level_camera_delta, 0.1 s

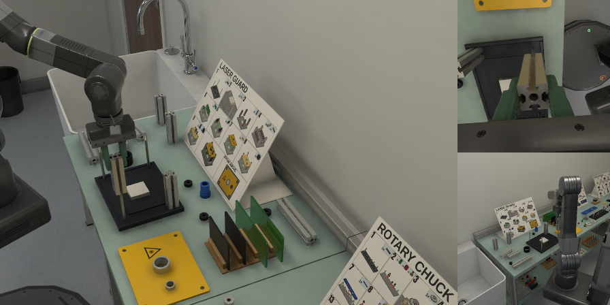R -297 835 1168, 0 100 -1, -90 0 -43, 30. Base. Camera 1923, -1 57 82, 100 1 0

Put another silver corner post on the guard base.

R500518500500500500470 B500500500
